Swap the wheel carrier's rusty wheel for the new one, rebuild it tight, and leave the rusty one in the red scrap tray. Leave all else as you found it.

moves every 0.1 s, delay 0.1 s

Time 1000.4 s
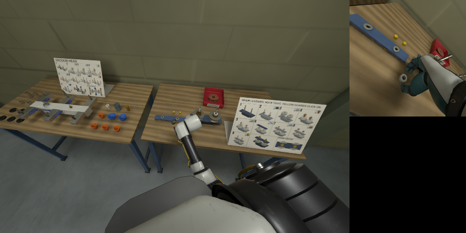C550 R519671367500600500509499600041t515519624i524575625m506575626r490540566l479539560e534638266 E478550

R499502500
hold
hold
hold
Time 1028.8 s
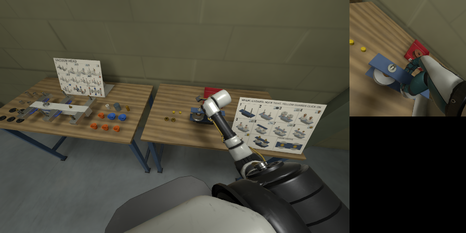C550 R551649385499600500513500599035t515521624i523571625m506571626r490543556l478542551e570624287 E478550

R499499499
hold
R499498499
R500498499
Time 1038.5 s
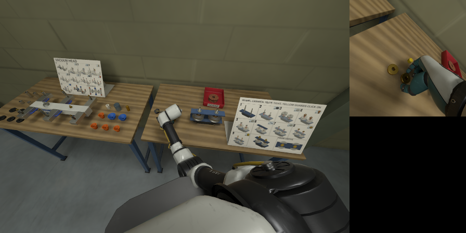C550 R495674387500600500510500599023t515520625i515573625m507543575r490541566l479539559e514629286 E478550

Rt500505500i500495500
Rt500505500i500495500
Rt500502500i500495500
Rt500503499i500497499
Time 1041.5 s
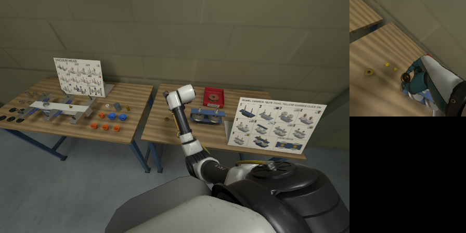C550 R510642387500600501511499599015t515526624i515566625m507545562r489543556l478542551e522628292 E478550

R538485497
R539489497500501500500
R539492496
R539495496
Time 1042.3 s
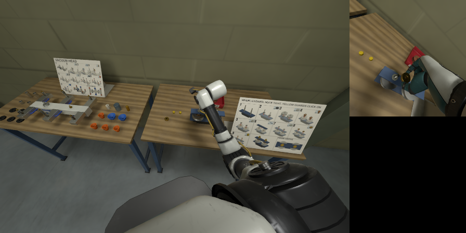C550 R543636385500600500513500599015t515526624i515566625m507545562r489543556l478542551e560626293 E478550

R534501497
R532502497
R529502496
R525502496
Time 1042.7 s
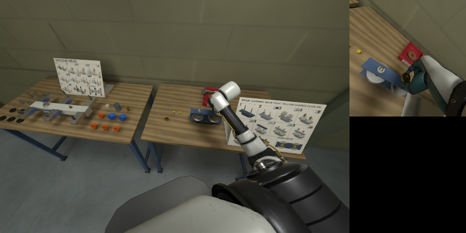C550 R557637384500600500513500599015t515526624i515566625m507545562r489543556l478542551e581617289 E478550

R521502496
R513501498500501500500
hold
hold
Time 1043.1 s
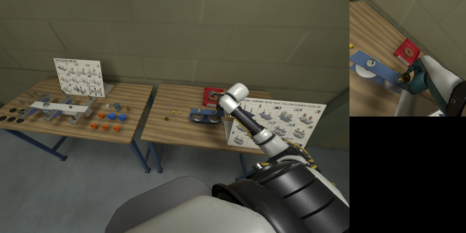C550 R565638383500600500513500599015t515526624i515566625m507545562r489543556l478542551e594607286 E478550

hold
hold
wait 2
R498499500
R497500501
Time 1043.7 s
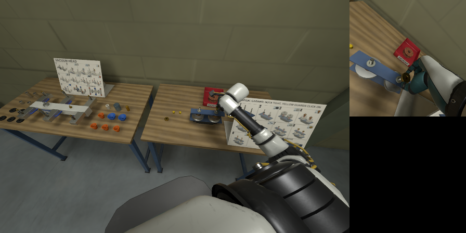C550 R565638383500600500514500599015t515526624i515566625m507545562r489543556l478542551e594607286 E478550

hold
hold
hold
hold
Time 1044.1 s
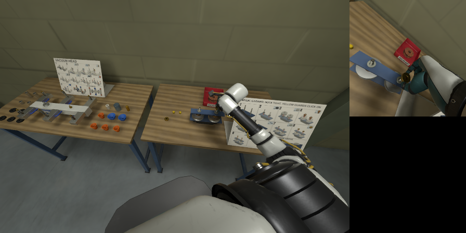C550 R565639383500600500514500599015t515526624i515566625m507545562r489543556l478542551e593608286 E478550

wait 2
R499499499
R498501500
R498501500
R498501500
hold
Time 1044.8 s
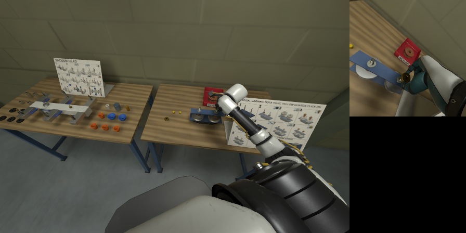C550 R564640383500600500514500599015t515526624i515566625m507545562r489543556l478542551e592609286 E478550

R499500499
R499500499
R499501500
R499502500
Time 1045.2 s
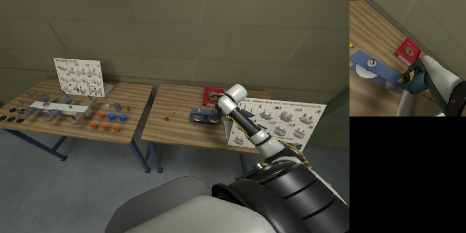C550 R564640383500600500514500599015t515526624i515566625m507545562r489543556l478542551e592609286 E478550

R499501500
R499502499
R499502499
R499502499
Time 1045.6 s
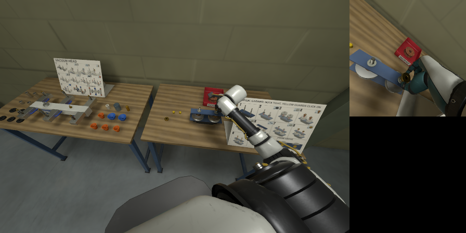C550 R564642384500600500514500599015t515526624i515566625m507545562r489543556l478542551e591610285 E478550

R499502500
R498502500
R498501499
R499500499
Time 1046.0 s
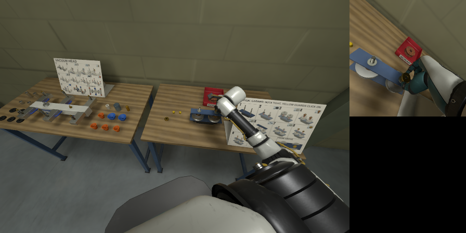C550 R564643384500600500514500599015t515526624i515566625m507545562r489543556l478542551e590611285 E478550

R500500499
R499500499
R499500499
R499500500
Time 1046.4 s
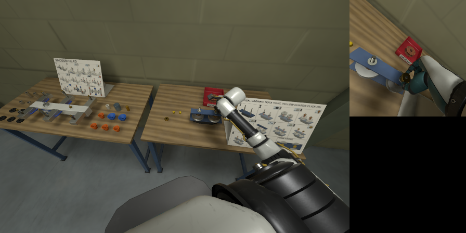C550 R564644383500600500514500599015t515526624i515566625m507545562r489543556l478542551e590612285 E478550

R499500500
R499500500
R499500500
hold
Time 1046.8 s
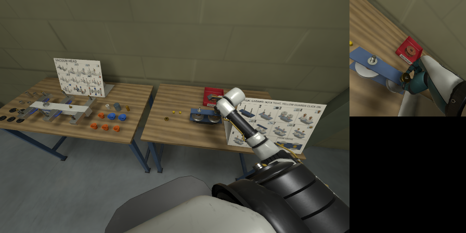C550 R564645384500600500514500599015t515526624i515566625m507545562r489543556l478542551e589612285 E478550

R499500500
hold
R499498500
hold
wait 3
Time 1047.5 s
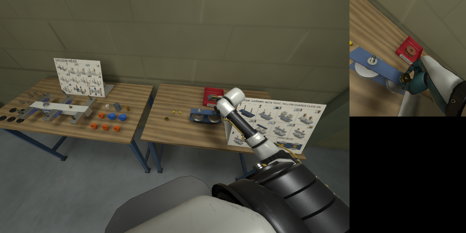C550 R564645384500600500514500599015t515526624i515566625m507545562r489543556l478542551e589612285 E478550

hold
R498499499500511500500
R498499499500522500500
R499499499500527499500
R499499499500527499500
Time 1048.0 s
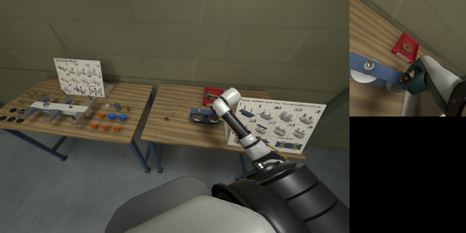C550 R564645384499600500528500596015t514526624i515566625m507545562r489543556l478542551e584617286 E478550

R499499499500528499500
R499499499500528500500
R499499499499527500500
R499499499499527500500
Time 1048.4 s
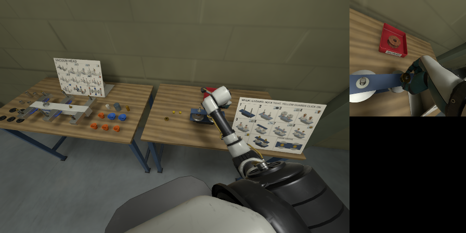C550 R565645383499600500567500575015t514526624i515566625m507545562r489543556l478542551e569624290 E478550

R499499499500528499500
R499500499500528499500
R499500499500528499500
R499499499499526500500
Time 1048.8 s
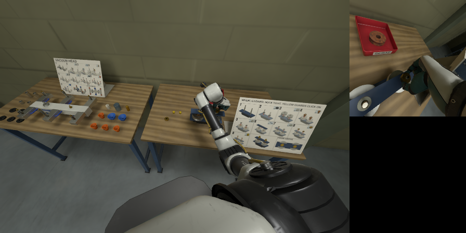C550 R565645383500600500590500543015t514526624i515566625m507545562r489543556l478542551e556625297 E478550

R499499499499517500500
Rt503508499i501491498
hold
hold
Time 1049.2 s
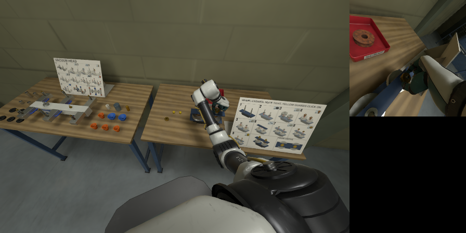C550 R565645383500600500597500524015t514526624i515566625m507545562r489543556l478542551e550623301 E478550

hold
R499500499t502506499i501493499
Rt500502500i500498500
Rt500499500i500501500
Rt500497500i500503500
Rt500495500i500505500
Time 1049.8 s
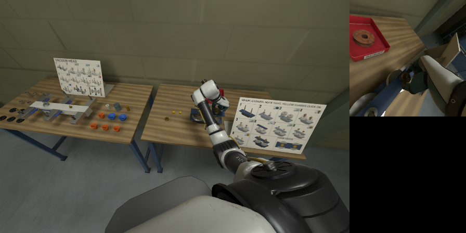C550 R565645383500600500597500525016t515526625i515567626m507545562r489543556l478542551e550623302 E478550

Rt500484500i500517500m500499505r500500503l500499504
Rt500485500m500498507r500499504l500499503
Rm499498507r500498507l501498506
Rm499500506r500499504l501499503
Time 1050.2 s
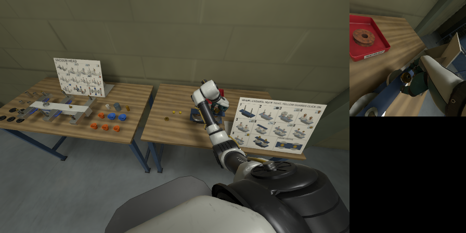C550 R565646383500600499597500525036t514512625i515582626m507544567r490542558l478541554e550623301 E478550

Rm500500505r500501503l500500503
R499498499501497500500m500500503r500500502l500500502
R499498499501484500500
R500498499500469500500m500500501r500500502
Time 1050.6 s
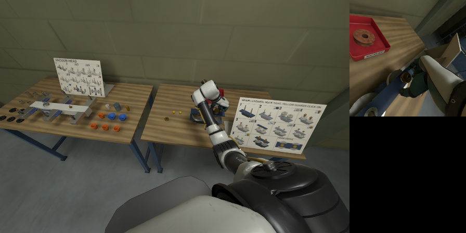C550 R564646383500600500597500526041t515508625i515585626m506543574r490542563l478540558e550623301 E478550

R500498498500460500500r500500502l501500501
R500497498500460500500
R499498496500467500500r500499501
R497498494500475500500
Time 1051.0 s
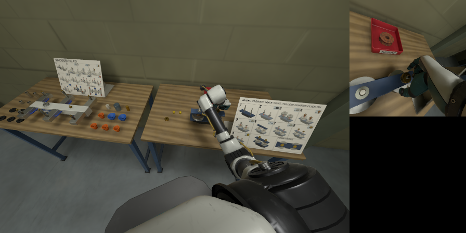C550 R565646383500600500572500569041t515508625i515585626m506543574r490541566l479539559e564625292 E478550

R495499492501480501500
R495499493501482501500
R496498493500489500500
R497498493500496500500
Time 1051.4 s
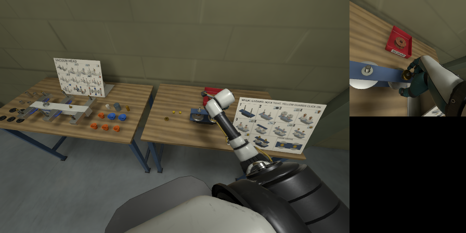C550 R563646381500600500547500589041t515508625i515585626m506543574r490540566l479540559e576622285 E478550

hold
hold
Ri500499500
hold
hold
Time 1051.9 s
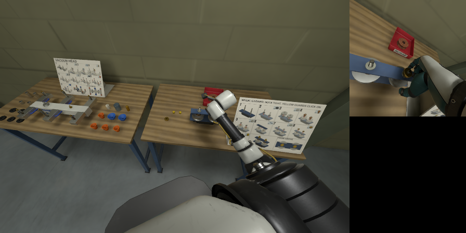C550 R563646379500600500543500590042t515508625i515586626m506543574r490540566l479540559e578621284 E478550

R501498497
R503498494i500499500
R503498493i500498500
R502498492
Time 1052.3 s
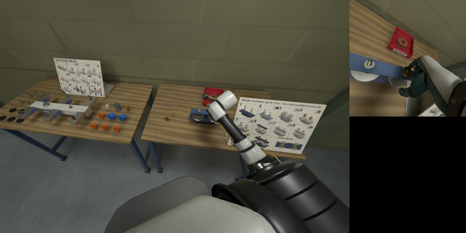C550 R564646378500600500543500590042t515508625i515587625m506543574r490540566l479540559e580620283 E478550

R500499491
R499498491i500496500
R498498492
R497498492i501494500
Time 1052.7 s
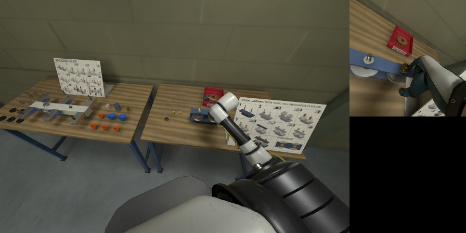C550 R564646375500600500544500590043t515508625i514588625m506543574r490540566l479540559e584619281 E478550

R496499492
R496499493i502493500
R494498494i502493500
R493498494
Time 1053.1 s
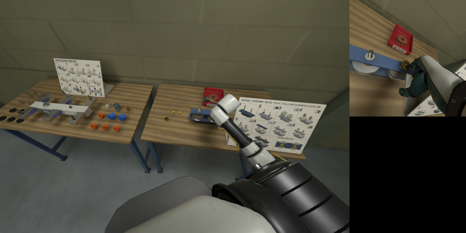C550 R564646372500600500544500590042t515508625i514586625m506543574r490540566l479540559e586618279 E478550

R492498496i502494501
R491499498
R490499499
R490499500i502500500
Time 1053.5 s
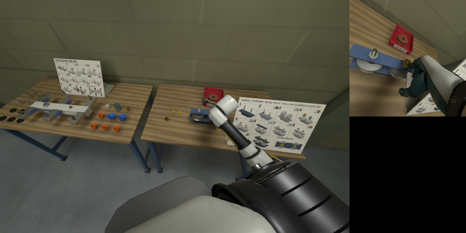C550 R562645371500600500544500590039t515508625i515580625m506543574r490540566l479540559e584620278 E478550

R491500501i502502500
R492500503i502504500
R492500504i501505500
R492500505i501507500
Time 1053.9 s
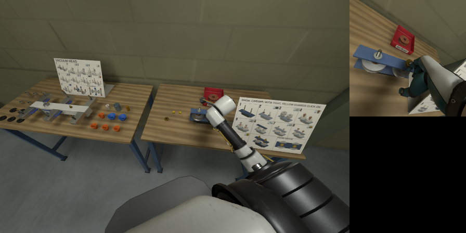C550 R559646371500600500544500590038t514508625i516579625m506543574r490540566l479540559e580623278 E478550

R493500506i501508500
R495500508i501509500
R496500509i500510500
R497500509i500512500
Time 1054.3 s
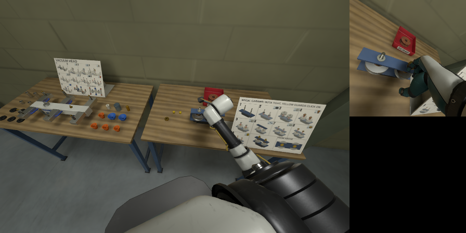C550 R557646373500600500543500590038t514508625i517579625m506543574r490540566l479540559e576625280 E478550

R499499509i499513500
R502499509i498513499
R504499508i498513499
R505499507i497512498
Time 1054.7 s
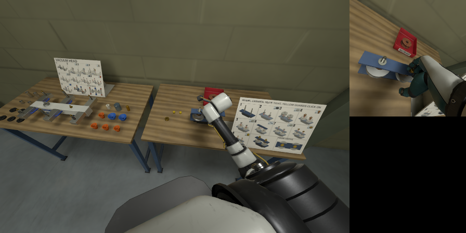C550 R557646376500600500543500590040t514508625i517584626m506543574r490540566l479540559e574626282 E478550

R506499505
R506498504
R506498503i496502499
R506499502i496499500
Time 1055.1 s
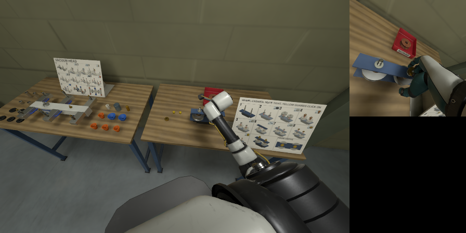C550 R558646378500600500543500590046t515508625i516594624m506543574r490540566l479540559e574624283 E478550

R505499501i497496501
R504498500i499494501
R505498500i501493501
R506498498i501493501
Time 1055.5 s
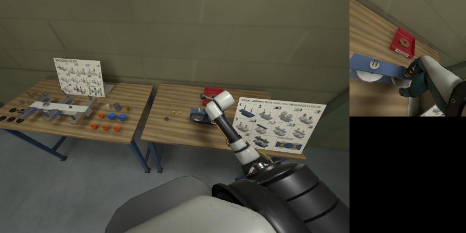C550 R561646379500600500543500590044t515508625i513592625m506543574r490540566l479540559e576623284 E478550

R506498496i501493500
R505498494
R504499494i501493500
R503499493i501493500
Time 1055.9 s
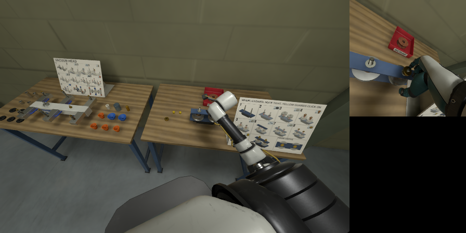C550 R563646377500600500543500590043t515508625i514589625m506543574r490540566l479540559e580621282 E478550

R502498492i501493500
R500498492i501492500
R499498492
R498498492i501492501
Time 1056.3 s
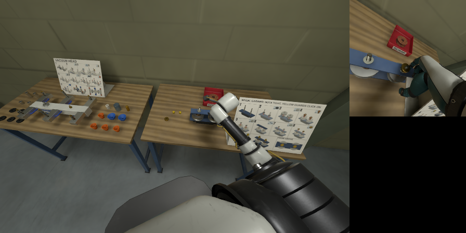C550 R564646375500600500543500590042t515508625i515587625m506543574r490540566l479540559e584619280 E478550

R496499492
R494499493i501493501
R493499494i501494500
R492498495
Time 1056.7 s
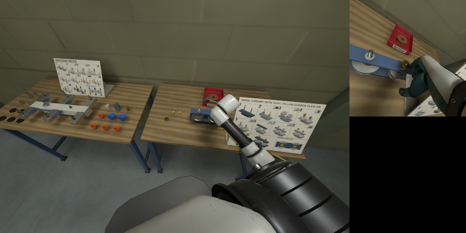C550 R564646372500600500544500590040t514508625i514583626m506543574r490540566l479540559e586618279 E478550

R491498496
R491499497i502499500
R490499498
R490499500i502502500
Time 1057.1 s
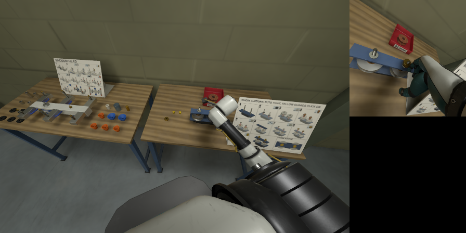C550 R562646371500600500544500590038t514508625i514580625m506543574r490540566l479540559e584620278 E478550

R490499501i502503500
R491499503i502505500
R491499505i502506500
R492499506i501507500
